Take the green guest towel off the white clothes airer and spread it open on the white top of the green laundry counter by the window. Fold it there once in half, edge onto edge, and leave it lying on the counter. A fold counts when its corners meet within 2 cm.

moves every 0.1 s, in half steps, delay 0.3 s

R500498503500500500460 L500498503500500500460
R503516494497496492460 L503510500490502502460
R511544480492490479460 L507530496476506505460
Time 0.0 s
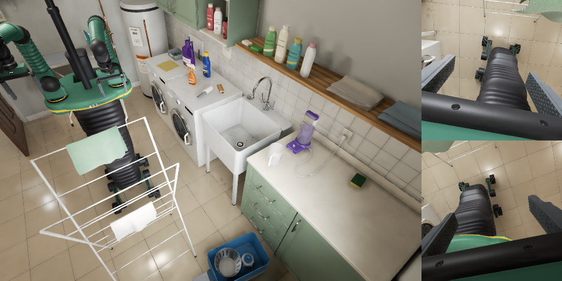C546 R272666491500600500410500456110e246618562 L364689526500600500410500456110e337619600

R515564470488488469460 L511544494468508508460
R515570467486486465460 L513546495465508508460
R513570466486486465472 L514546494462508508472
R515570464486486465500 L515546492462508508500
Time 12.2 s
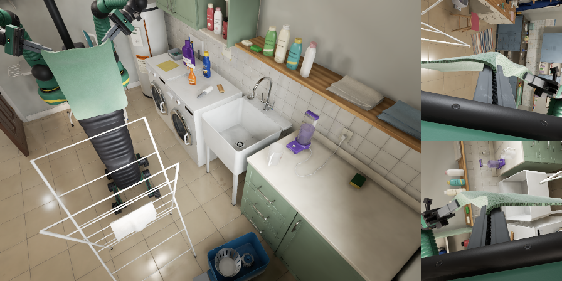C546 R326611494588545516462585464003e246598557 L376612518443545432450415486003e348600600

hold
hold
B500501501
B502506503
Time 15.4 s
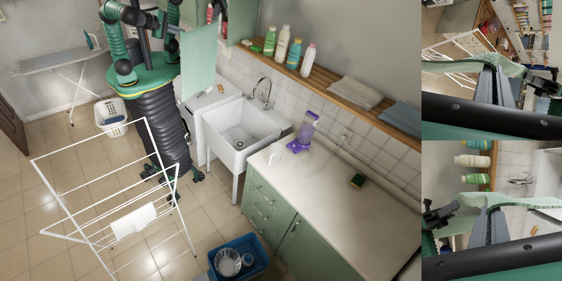C546 R470611539576545548480585452003e374597568 L507610581474545415458415468003e451598647

R486494509499500499500 B551501499
R479492510 B540501499
B527500500
B513500500
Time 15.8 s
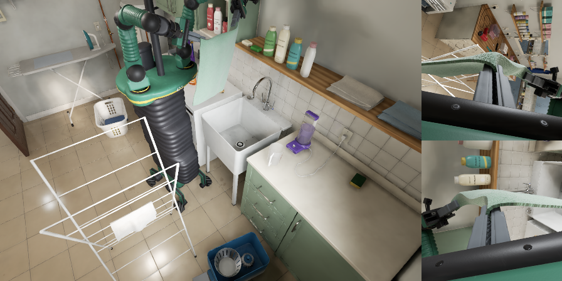C546 R495612521575546548478585453003e393597552 L532612562473545415460414467003e471599631

hold
hold
hold
hold
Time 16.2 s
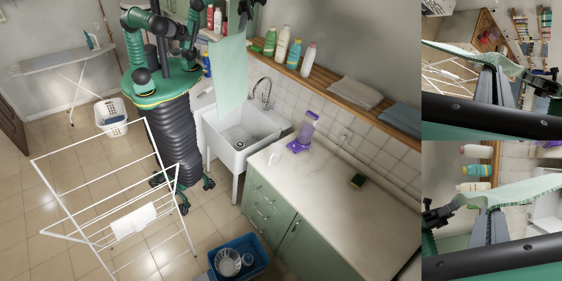C546 R501612515575546548479585452003e402597545 L539612556473545415459415468003e479598623

hold
R507500493
hold
hold
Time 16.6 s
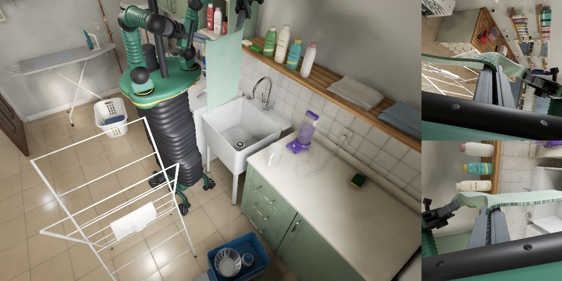C546 R499611517575545548479585452003e402597545 L536611558473545415459415468003e480598623

hold
hold
hold
hold
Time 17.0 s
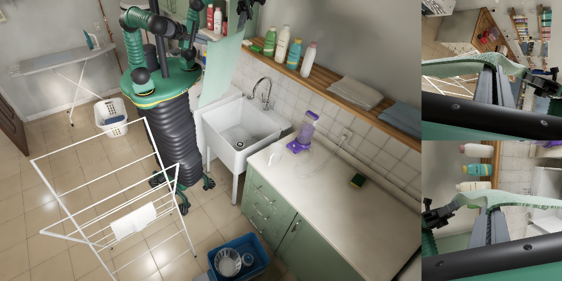C546 R500612516575545548479585452003e402597544 L538612557473545415459415468003e480598622

hold
L499498499
hold
hold
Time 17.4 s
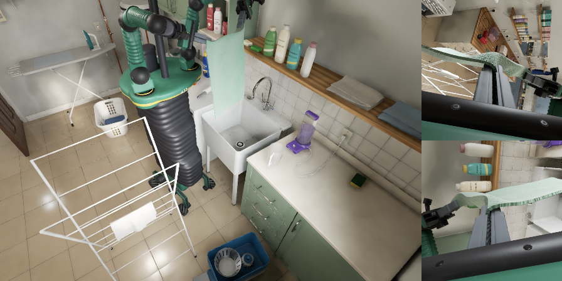C546 R500611516575545548479585452003e402597545 L537611557473545415459415468003e480598622

hold
hold
hold
hold
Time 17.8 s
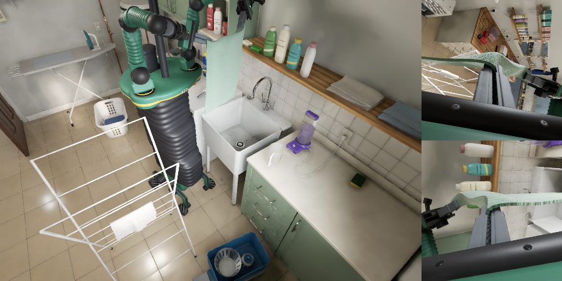C546 R500611516575545548479585452003e402597545 L537611557473545415459415468003e480598622

hold
hold
hold
hold
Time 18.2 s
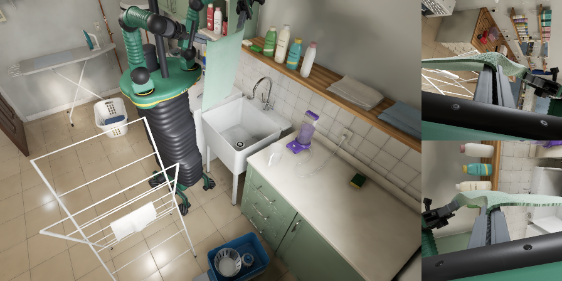C546 R500611516575545548479585452003e402597545 L537611557473545415459415468003e480598622

hold
hold
hold
hold
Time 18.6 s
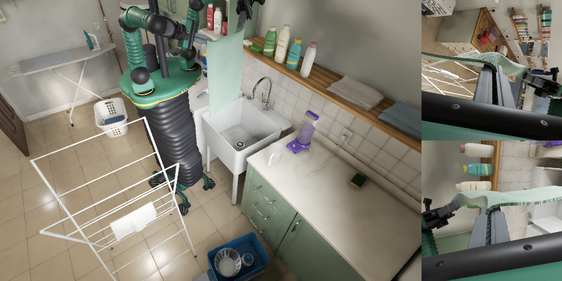C546 R500611516575545548479585452003e402597545 L537611557473545415459415468003e480598622

hold
hold
hold
hold
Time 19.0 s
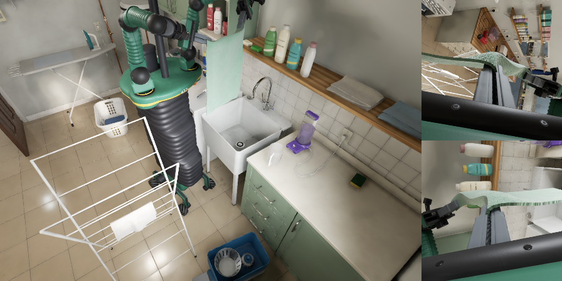C546 R500611516575545548479585452003e402597545 L537611557473545415459415468003e480598622

hold
hold
hold
hold
